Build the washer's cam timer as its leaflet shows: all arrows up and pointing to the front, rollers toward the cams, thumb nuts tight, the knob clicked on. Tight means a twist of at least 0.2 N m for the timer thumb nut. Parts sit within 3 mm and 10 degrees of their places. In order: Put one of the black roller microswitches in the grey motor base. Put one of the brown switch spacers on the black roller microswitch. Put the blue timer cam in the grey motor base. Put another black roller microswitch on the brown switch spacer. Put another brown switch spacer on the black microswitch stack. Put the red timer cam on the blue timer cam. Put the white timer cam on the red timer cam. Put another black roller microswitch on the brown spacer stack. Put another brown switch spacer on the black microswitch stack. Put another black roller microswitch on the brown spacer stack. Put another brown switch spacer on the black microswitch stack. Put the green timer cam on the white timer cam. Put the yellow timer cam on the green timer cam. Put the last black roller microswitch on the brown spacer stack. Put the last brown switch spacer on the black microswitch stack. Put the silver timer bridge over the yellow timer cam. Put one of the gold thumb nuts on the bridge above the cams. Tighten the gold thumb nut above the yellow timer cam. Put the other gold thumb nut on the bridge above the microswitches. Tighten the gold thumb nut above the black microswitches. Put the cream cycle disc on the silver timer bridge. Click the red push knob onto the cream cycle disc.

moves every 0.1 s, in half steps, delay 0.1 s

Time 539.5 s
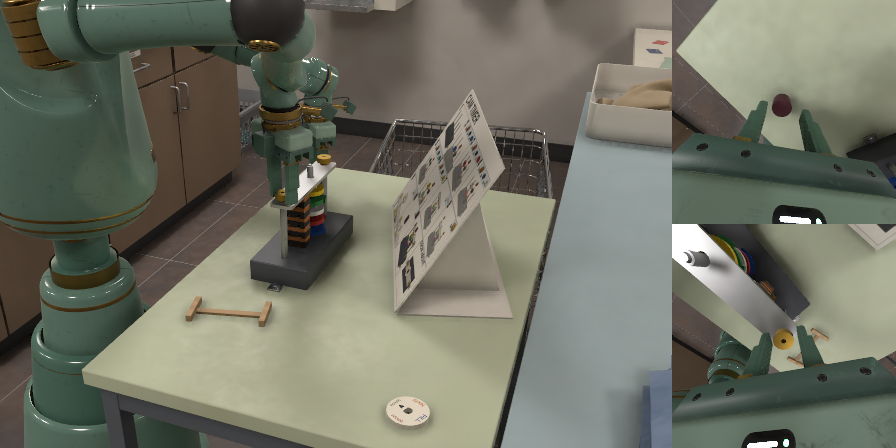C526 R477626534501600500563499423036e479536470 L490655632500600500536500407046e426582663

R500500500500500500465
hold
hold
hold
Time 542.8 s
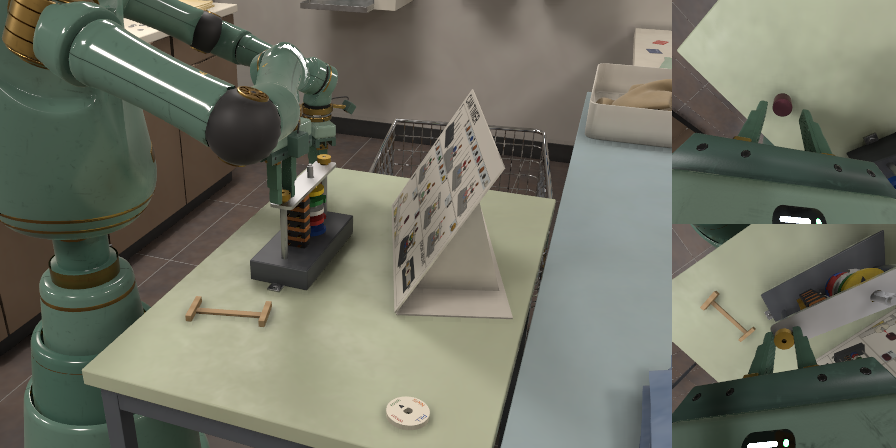C526 R477626534499600501563500578026e471569461 L489655633500600500536500407046e426582663

R504502499499606499500
R504502499499604499500
R503500497500598500500
R503500497500588500500
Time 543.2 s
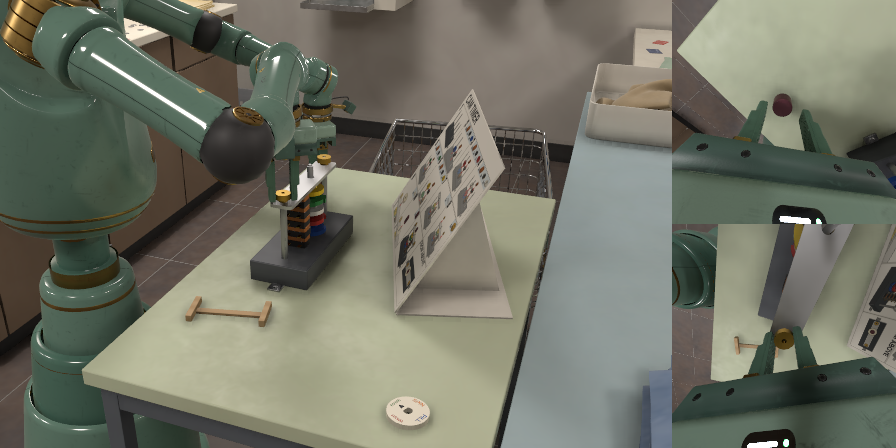C526 R477626534500600500599500511026e469575462 L489655633500600500536500407046e426582663

R503502497500570500500
R503502497500550500500
R503502497499526499500
hold
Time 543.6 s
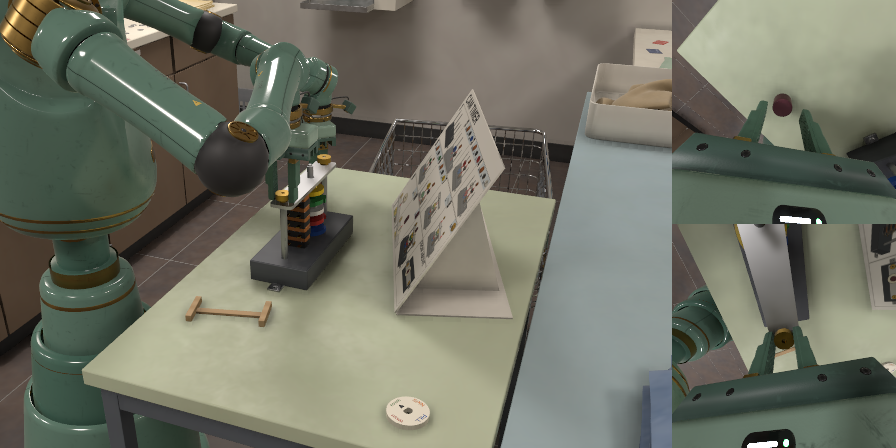C526 R477626534500600500594500466026e467580462 L489655633500600500536500407046e426582663

hold
R500500500500500500500
hold
hold
